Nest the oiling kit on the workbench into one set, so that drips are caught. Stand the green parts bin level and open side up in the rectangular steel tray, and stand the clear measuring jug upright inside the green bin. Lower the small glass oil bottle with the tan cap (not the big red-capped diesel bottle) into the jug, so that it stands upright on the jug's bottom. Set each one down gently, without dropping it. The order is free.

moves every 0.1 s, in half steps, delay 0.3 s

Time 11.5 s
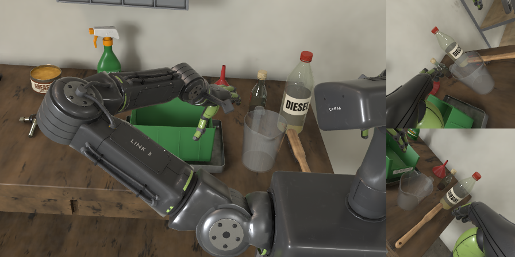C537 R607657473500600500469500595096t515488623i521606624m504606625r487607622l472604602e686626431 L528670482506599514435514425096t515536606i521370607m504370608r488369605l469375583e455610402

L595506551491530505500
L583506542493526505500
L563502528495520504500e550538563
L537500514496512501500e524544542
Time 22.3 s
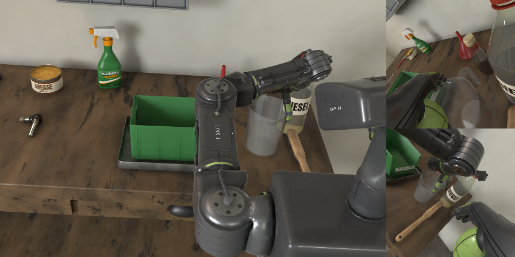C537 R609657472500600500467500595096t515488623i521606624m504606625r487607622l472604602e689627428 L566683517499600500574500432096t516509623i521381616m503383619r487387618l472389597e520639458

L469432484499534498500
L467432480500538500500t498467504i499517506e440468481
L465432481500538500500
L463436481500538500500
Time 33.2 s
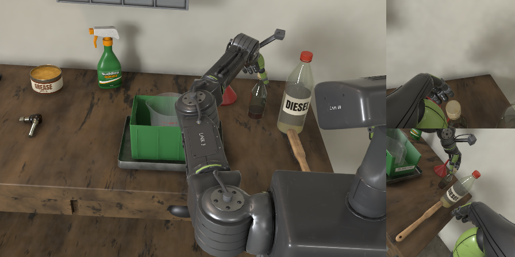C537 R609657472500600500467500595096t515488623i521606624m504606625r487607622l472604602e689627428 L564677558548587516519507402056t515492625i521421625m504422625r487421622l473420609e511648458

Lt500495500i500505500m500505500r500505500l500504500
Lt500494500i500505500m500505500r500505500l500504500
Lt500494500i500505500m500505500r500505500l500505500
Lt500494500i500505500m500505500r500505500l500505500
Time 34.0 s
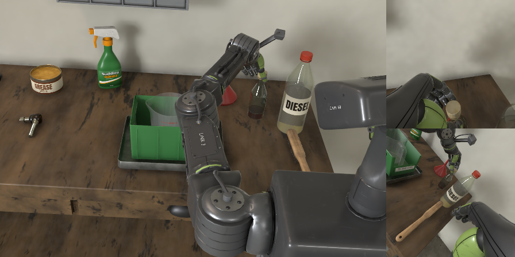C537 R609657472500600500467500595096t515488623i521606624m504606625r487607622l472604602e689627428 L564677558548587516519507402030t515480625i521434626m504435625r487434622l473432609e510648458

Lt500495499i500503499m500501499r500505500l500506500
Lt501489498i499505498m500501499
Lt501486497i499506498
Lt501488497m500502499
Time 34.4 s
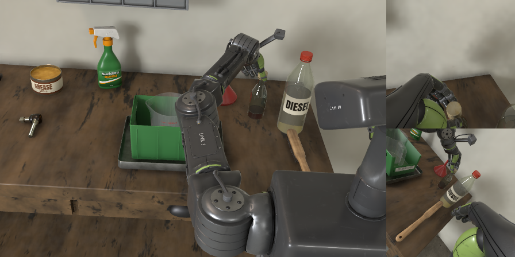C537 R609657472500600500467500595096t515488623i521606624m504606625r487607622l472604602e689627428 L564677558548587516519507402024t515477625i521437626m504439626r487440622l473437609e510648458

Lt501488497i500508498m500505498r500502500l500501500
Li500509498
L499496496
L497480497
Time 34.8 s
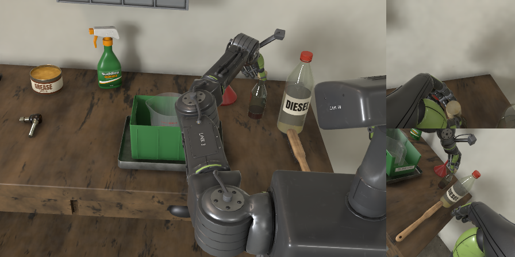C537 R609657472500600500467500595096t515488623i521606624m504606625r487607622l472604602e689627428 L564677558548587516519507402022t515474624i521436626m504438626r487443622l473442609e511648458

L494458496t500488497e504474501
L479436484t501486497i499509497
L455422469t501484496i499510496m501505498
L436422459i499510497
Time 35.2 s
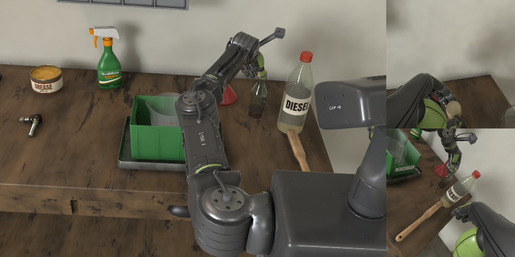C537 R609657472500600500467500595096t515488623i521606624m504606625r487607622l472604602e689627428 L564675558548587516519507402022t515475624i521437626m503439625r487445622l473442609e511647458

L429428456
L426434454
L428438454e432476469
L430436453
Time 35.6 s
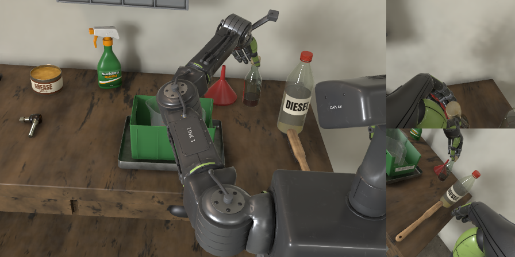C537 R609657472500600500467500595096t515488623i521606624m504606625r487607622l472604602e690627428 L554660552547587516520508402022t515475624i521438626m504439625r487445622l473442609e500641456

L430434453
L429434451
L429434449
L424448449
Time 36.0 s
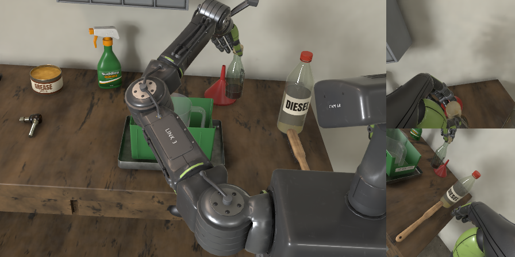C537 R609657472500600500467500595096t515488623i521606624m504606625r487607622l472604602e690627428 L540648543547586516520508402022t515475624i521437626m504439625r487445622l473442609e485636449

L419464446
L414482444e442504451
L411492443
L414496444
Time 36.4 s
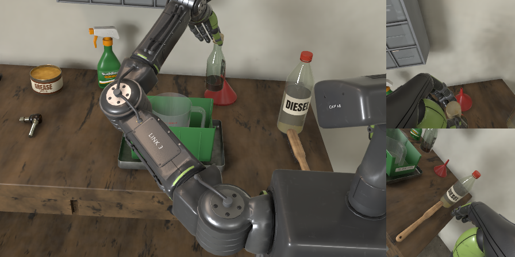C537 R609657472500600500467500595096t515488623i521606624m504606625r487607622l472604602e690627428 L524635532548586516520508402022t515475624i521437626m504439625r487445622l473442609e473633441

L419496446
L436496457
L457498469
L481498482
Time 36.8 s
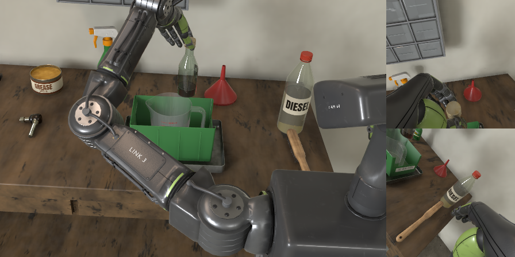C537 R609657472500600500467500595096t515488623i521606624m504606625r487607622l472604602e690627428 L503634518548586516520508402022t515475624i521437626m504439625r487445622l473442609e460635428

hold
L503496497
Lt503485497
L501496497
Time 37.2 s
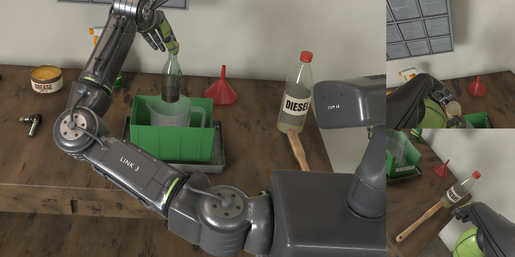C537 R609657472500600500467500595096t515488623i521606624m504606625r487607622l472604602e690627428 L494634513548586516519507402022t515475624i521437626m504439625r487445622l473442609e455637421

hold
hold
L504494499
hold
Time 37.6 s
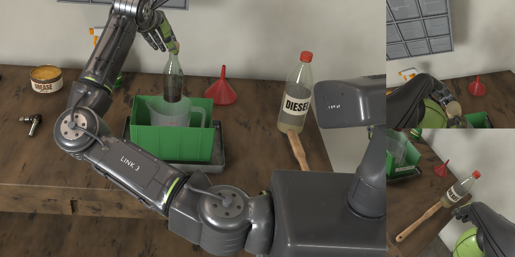C537 R609657472500600500467500595096t515488623i521606624m504606625r487607622l472604602e690627428 L494634513548586516519507402022t516475625i521437626m504439625r487445622l473442609e455637421

hold
hold
Lt500485496
L501504496
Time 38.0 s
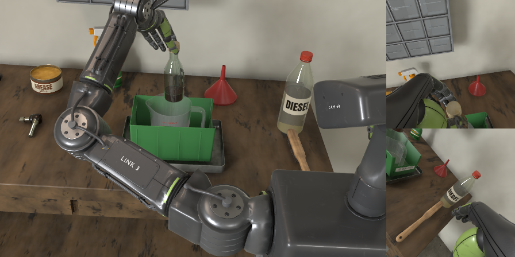C537 R609657472500600500467500595096t515488623i521606624m504606625r487607622l472604602e689627428 L494634513548586516519507402022t516475625i521437626m504439625r487445622l473442609e455637421

L501524496497500503500
L501546497498500505500
L504568499e488520483
L503582497
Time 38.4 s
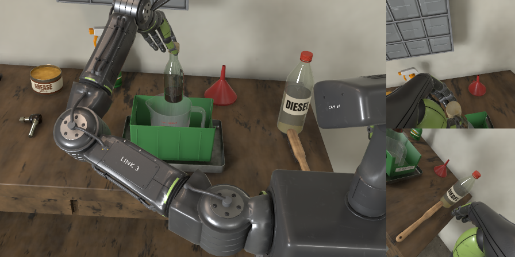C537 R609657472500600500467500595096t515488623i521606624m504606625r487607622l472604602e689627428 L494635513547587516519507402022t515475625i521437626m504439625r487445622l473442609e455637421

L502586495
L501584497500500500500
L500578500
L502566499
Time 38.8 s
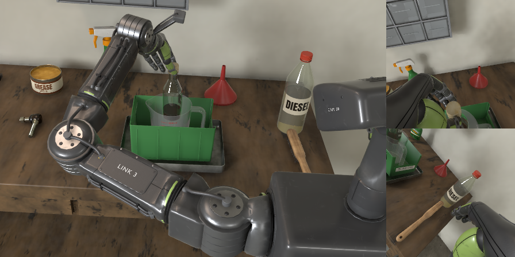C537 R609657472500600500467500595096t515488623i521606624m504606625r487607622l472604602e689628428 L495649513546588515519506402022t515475625i521437626m504439625r487445622l473442609e452642417

L501546497
L502530495
L501522496
L501518497
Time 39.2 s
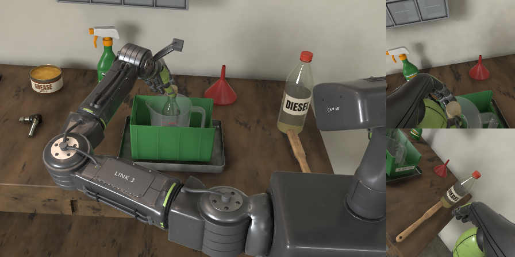C537 R609657472500600500467500595096t515488623i521606624m504606625r487607622l472604602e689627428 L494669513546588514519506402022t515475625i521438626m504439625r487445622l473442609e450648413

hold
hold
hold
L501498497t501491498i500506498m500503499
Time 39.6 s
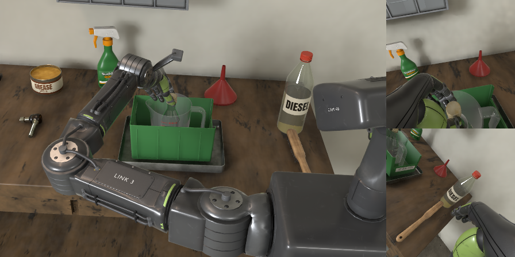C537 R609657472500600500467500595096t515488623i521606624m504606625r487607622l472604602e689627428 L494674513546588514519506402022t515475625i521437626m504439625r487445622l473442609e449650412

Lt500498500i500501500m500501500
Lt500502500i500498500m500498500r500498500l500498500
Lt500504500i500496500m500496500r500496500l500496500
Lt500507499i500490499m500491499r500488500l500489500
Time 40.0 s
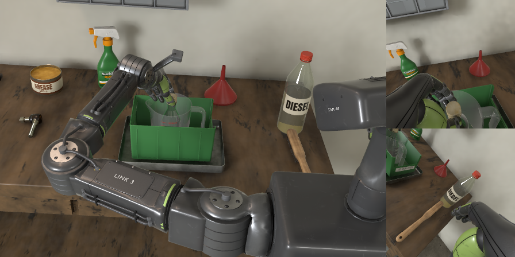C537 R609657472500600500467500595096t515488623i521606624m504606625r487607622l472604602e689627428 L494674513546588515519506402022t515475625i521437626m504439625r487445622l473442609e449650412

Lt500509499i500487499m500487499r500486500l500483500
Lt500504500i500491500m500490500l499486500
Lt500500501i500497500r500490500l500490500
L503496497t500498500
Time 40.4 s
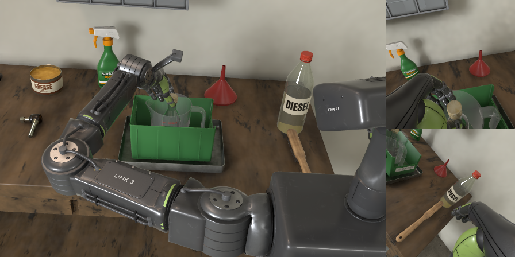C537 R609657472500600500467500595096t515488623i521606624m504606625r487607622l472604602e689627428 L494674513546588515519506402031t515479625i521433626m504434625r487440622l473438609e449650412

Lt500498500
L502490499r500498500
L500474500e502488506
L502454493
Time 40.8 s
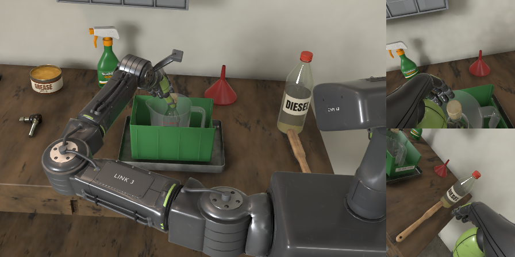C537 R609657472500600500467500595096t515488623i521606624m504606625r487607622l472604602e689627428 L494674513546588515519506402043t515482625i521425625m504425625r487425622l473422610e449650412

L503436480
L505432462
L511440436
L516454422
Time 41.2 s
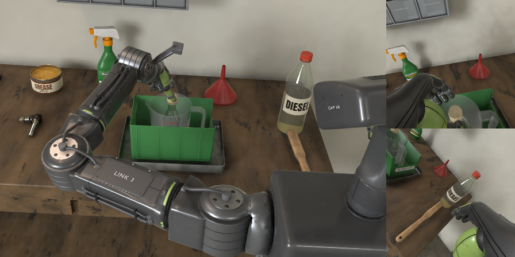C537 R609657472500600500467500595096t515488623i521606624m504606625r487607622l472604602e689627428 L494667512546588515519506402042t515482624i521425625m504425625r487424622l473422610e449648412

L519466417
L518476426
L514482446
L509488465
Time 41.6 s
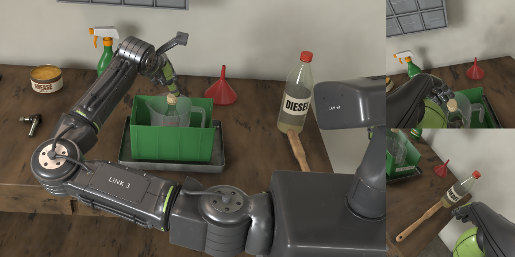C537 R609657472500600500467500595096t515488623i521606624m504606625r487607622l472604602e689627428 L497656498545588515520507402042t515482624i521425625m504425625r487424622l473422610e447645406

L505494483
hold
hold
hold
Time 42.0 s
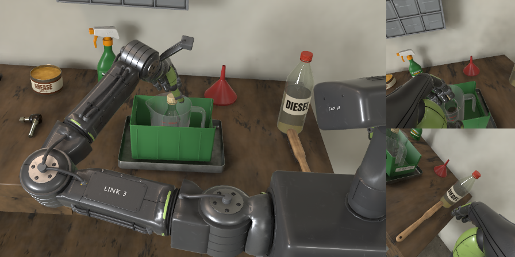C537 R609657472500600500467500595096t515488623i521606624m504606625r487607622l472604602e689627428 L499653488545588515519507402042t515482624i521425625m504425625r487424622l473422610e444644398

hold
hold
hold
hold
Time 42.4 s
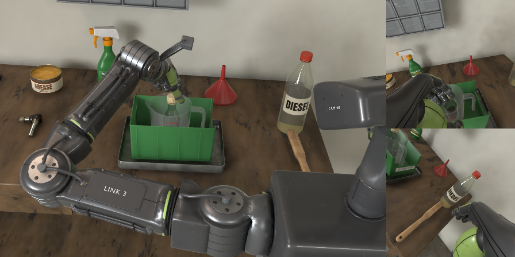C537 R609657472500600500467500595096t515488623i521606624m504606625r487607622l472604602e689627428 L499653488546588515519506402042t515482624i521425625m504425625r487424622l473422610e444644398

hold
hold
hold
hold
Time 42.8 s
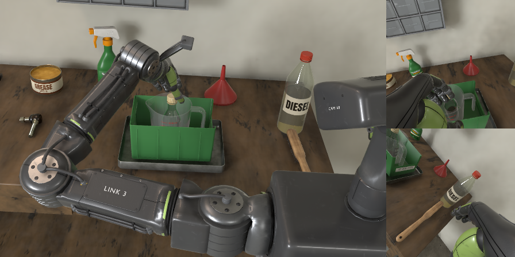C537 R609657472500600500467500595096t515488623i521606624m504606625r487607622l472604602e689627428 L499653488546588515519506402042t515482624i521425625m504425625r487424622l473422610e444644398

done
